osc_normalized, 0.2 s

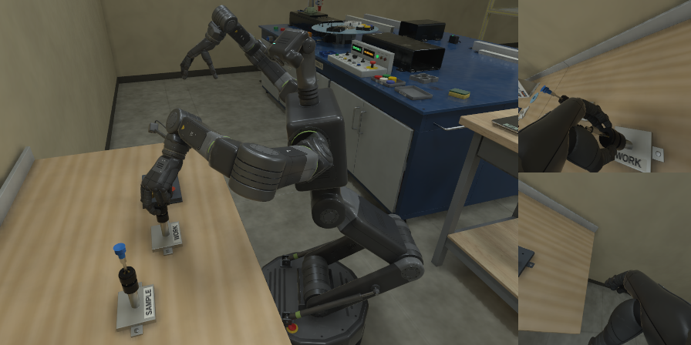R 450 -222 1154, 0 0 -100, 100 0 0, 96, tips 15 -12 123, 21 106 124, 4 106 125, -13 107 122, -28 104 102. L 456 351 973, 0 -1 -100, -51 -86 1, 25, tips 15 -26 124, 25 -66 125, 6 -66 125, -10 -40 59, -21 -40 54. Camera 147 1084 1525, 5 -85 -52, -100 -6 -1

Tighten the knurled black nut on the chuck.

[-0.001, 0.002, 0.001, 0.000, 0.000, 0.000, -1.00, 0.000, 0.000, 0.000, 0.000, 0.000, 0.000, 0.000, 0.000, 0.000, 0.000, 0.000, 0.000, 0.000, 0.000, 0.000, 0.001, 0.000, -0.008, 0.009, 0.006, -0.623, 0.79, 0.000, 0.000, 0.000, 0.000, 0.000, 0.000, 0.000, 0.000, 0.000, 0.000, 0.000, 0.000, 0.000, 0.000, 0.000]
